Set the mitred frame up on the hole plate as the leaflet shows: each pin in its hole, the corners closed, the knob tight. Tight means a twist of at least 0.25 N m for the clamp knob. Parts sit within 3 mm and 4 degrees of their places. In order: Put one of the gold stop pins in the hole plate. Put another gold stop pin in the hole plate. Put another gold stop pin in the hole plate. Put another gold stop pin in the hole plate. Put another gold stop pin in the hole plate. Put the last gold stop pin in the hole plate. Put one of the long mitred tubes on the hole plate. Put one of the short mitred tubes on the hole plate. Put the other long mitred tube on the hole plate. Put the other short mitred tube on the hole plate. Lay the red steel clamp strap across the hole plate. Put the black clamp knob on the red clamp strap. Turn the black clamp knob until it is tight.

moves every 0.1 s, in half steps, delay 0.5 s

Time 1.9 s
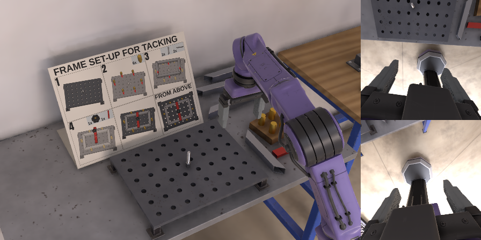C542 R649716492501600500592499539094e733669489 L543718496500600500592500538094e562656415

hold
B500500503
B500500512
B500500524
B500500537
R496500499 L495500496 B500500548
B500500558
R496500499 B500500566
L499500497 B500500573
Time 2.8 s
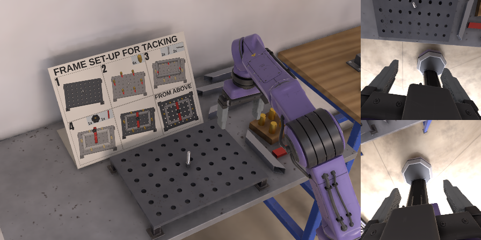C542 R647716492501600500591499541094e732669490 L541718494500600500592501540094e562656414

B500500579
B500500582
B500500583
B500500583
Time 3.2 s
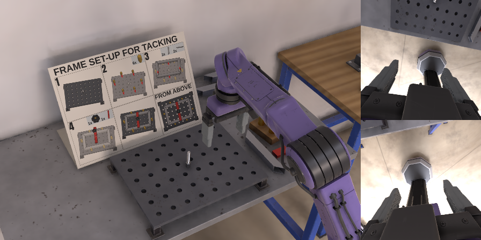C542 R634716490501600500584499554094e720669498 L529718477500600499585501553094e562656402

B500500580
B500500576
B500500569
B500500562
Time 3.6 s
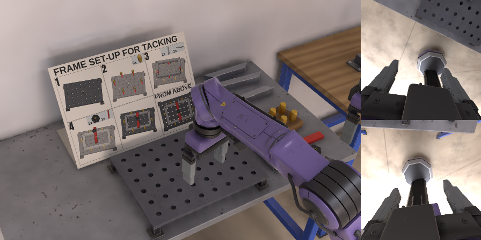C542 R615716483501600500570499571094e698669510 L516718446500600499571500570094e564656381

B500500552
B500500542
L501500503 B500500530
R503500503 B500500517
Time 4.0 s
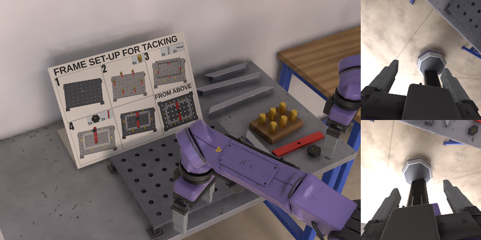C542 R599716471501600500553499585094e672669517 L510718413500600500554500584094e572656360

L502500505 B502500506
B509500500
B520500499
L494502504 B532500499
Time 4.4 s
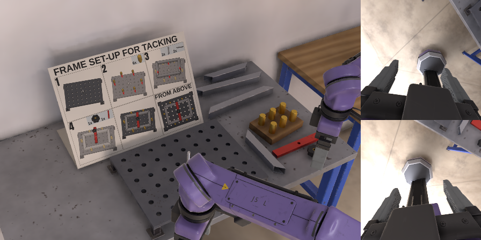C542 R590716462501600501540499592094e654669518 L510718392500600500541500591094e579656348

B543500500
B553500500
B561500499
B566500499
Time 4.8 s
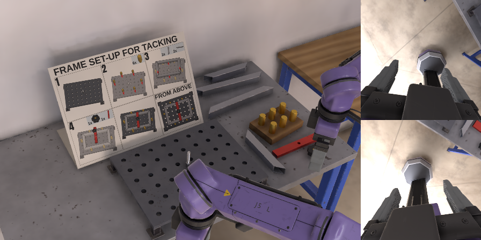C542 R588716462500600501538499592094e650669518 L509718391500600500539500592094e580656346

B569500499
B570500500
B568500500
B564500500
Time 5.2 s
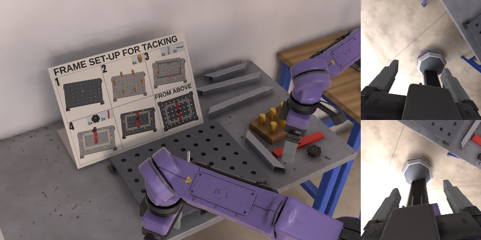C542 R570716469501600501538499592094e635669525 L491718398500600500539500592094e565656353

B557500499
B549500499
B539500500
B528500500
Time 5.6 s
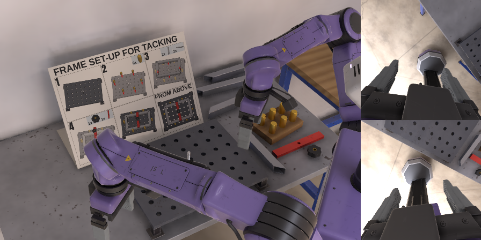C542 R544716481501600500539499592094e610669536 L465718410500600499540500592094e539656364

B515500500
B505500496
B500500484
B499500466
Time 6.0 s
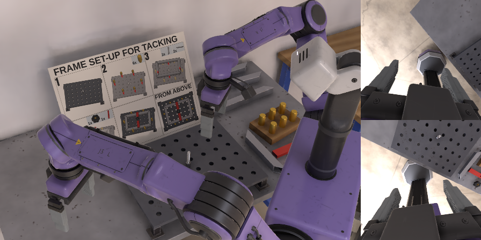C542 R523717490501600500539499592094e588669545 L444719419500600499540500592094e517656373

R503500503 L502498505 B499500449
B500500437
L499500508 B500500430
B500500429
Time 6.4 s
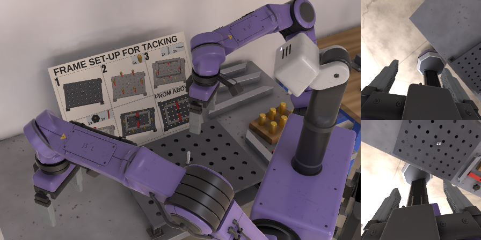C542 R518716492501600500539499592094e581669548 L438719422500600499540500592094e510656377

B500500434
R503498497 B500500444
B500500458
B500500475
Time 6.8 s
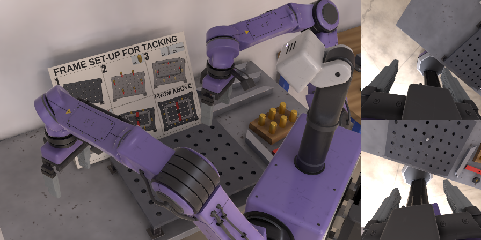C542 R528716502501600500552499585094e596669548 L439718444500600500553500585094e503656387

R496500499 L497502497
L496500494
hold
hold
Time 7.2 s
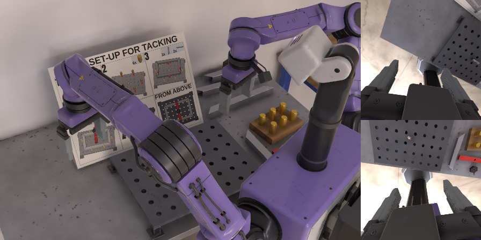C542 R542716511501600500567500574094e617669544 L444718470500600499568501574094e496656403

L502500501
hold
R500500500
hold
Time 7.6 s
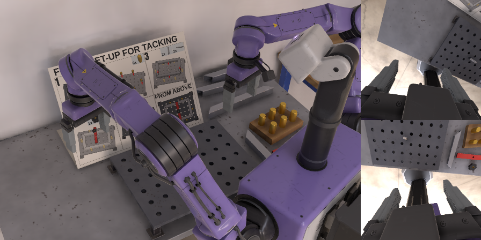C542 R544716512501600500569499572094e622669542 L444718474500600499570501572094e495656407

hold
R506504507500506500500
R512512518500512500500
R526522532500522500500
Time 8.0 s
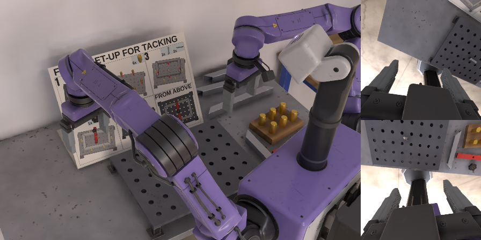C542 R543716512501600500569499573094e622669542 L444718474500600499570501572094e495656407

R534532544500530500500
R543540554500538500500
R546546562500544500500
R548552569500546500500
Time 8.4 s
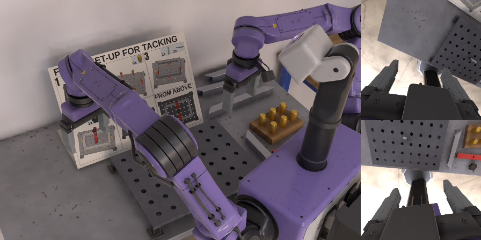C542 R544717512501600500570499572094e622669542 L444718473500600500570500572094e495656407

R549556571500548500500
R551556572501548498500
R551552572501548498460
R551552570501548498460
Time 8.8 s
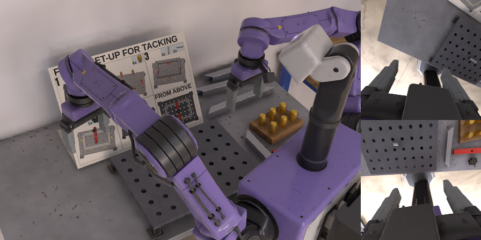C542 R549722520501600500581500558094e628673545 L444718474500600500570500572094e495656407

R551552570502548501460e556576510
R552554568503550499484e555582509
R553554567501550498500
R552556568501550498500
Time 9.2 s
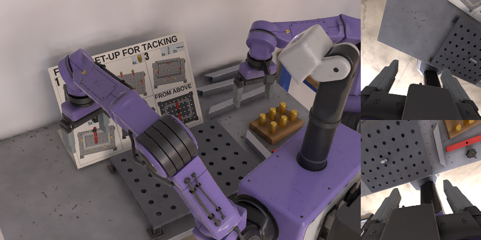C542 R557731532501600499594500534093e638682548 L444718474500600500570500572094e495656407

R551558572501548498500
R549560571503548499500
R550560570503548499500
R547564564503548499500
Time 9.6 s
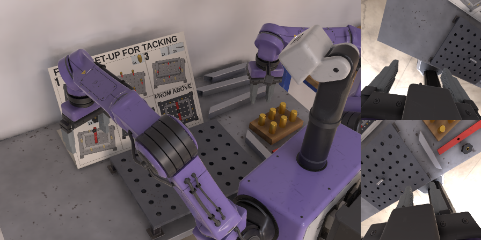C542 R565740543500600499600500507037e648694550 L444718474500600500570500572094e495656407

R546568562500548500500
R543572558501550498500
R541576558501550498500
R538578556501550498500
